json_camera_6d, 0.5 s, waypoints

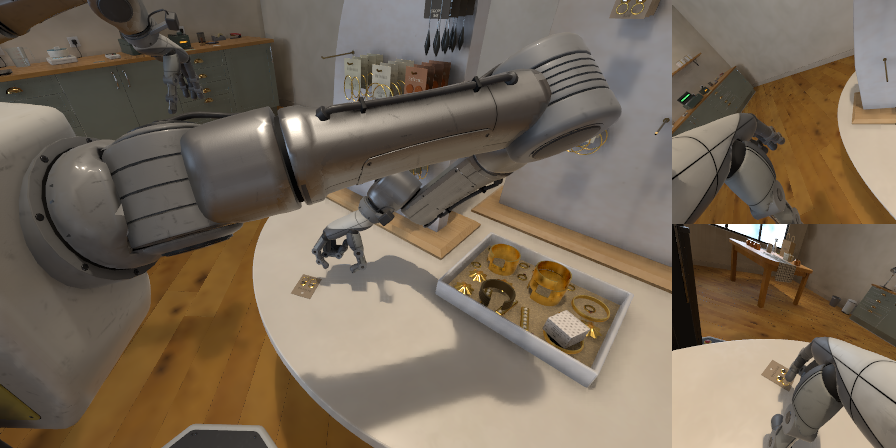R 8 103 744, -3 93 36, -96 -12 24, 31, tips 14 18 123, 17 83 124, 6 47 80, -11 43 71. L -348 -289 752, 4 81 58, -4 59 -81, 104, tips 9 10 133, 25 -112 135, 6 -113 135, -11 -113 131. Camera 584, -4 -81 -59
{"right": {"position": [0.008, 0.103, 0.744], "rotation": [-0.264, 0.337, -0.904, -0.964, -0.122, 0.236], "gripper": 0.031, "thumb": [0.014, 0.018, 0.123], "index": [0.017, 0.083, 0.124], "middle": [0.006, 0.047, 0.080], "ring": [-0.011, 0.043, 0.071]}, "left": {"position": [-0.348, -0.289, 0.752], "rotation": [0.998, -0.009, -0.054, -0.039, 0.585, -0.810], "gripper": 0.104, "thumb": [0.009, 0.010, 0.133], "index": [0.025, -0.112, 0.135], "middle": [0.006, -0.113, 0.135], "ring": [-0.011, -0.113, 0.131]}}

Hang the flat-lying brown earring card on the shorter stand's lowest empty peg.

{"right": {"position": [-0.064, 0.114, 0.787], "rotation": [-0.360, 0.254, -0.898, -0.929, -0.188, 0.319], "gripper": 0.031, "thumb": [0.014, 0.018, 0.123], "index": [0.017, 0.083, 0.124], "middle": [0.007, 0.047, 0.080], "ring": [-0.011, 0.043, 0.071]}, "left": {"position": [-0.348, -0.289, 0.752], "rotation": [0.998, -0.010, -0.055, -0.039, 0.586, -0.809], "gripper": 0.104, "thumb": [0.009, 0.010, 0.133], "index": [0.025, -0.112, 0.135], "middle": [0.006, -0.113, 0.135], "ring": [-0.011, -0.113, 0.131]}}
